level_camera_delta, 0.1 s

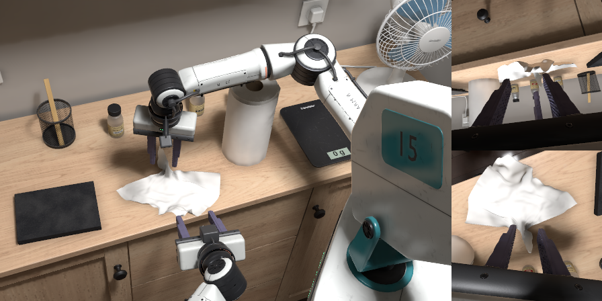R -55 1034 847, -2 99 12, -100 -3 7, 40. L 25 1047 691, -20 53 82, -97 0 -24, 60. Camera 1962, 7 76 65, 100 -9 0

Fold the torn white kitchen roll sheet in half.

R510521507503480497500 L500500500
